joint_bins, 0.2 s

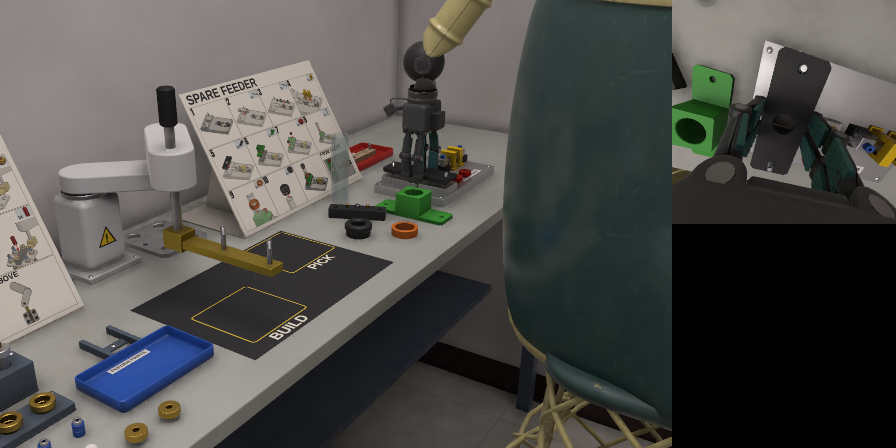R joints 147 43 -7 116 -60 -35 -156, 586 -495 913, 0 0 -100, -3 -100 0, 56. Torso joints 684. Base. Camera -132 960 1449, 50 -78 -38, -84 -54 0

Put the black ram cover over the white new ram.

124 127 128 128 126 132 130 100 128 128 128 128
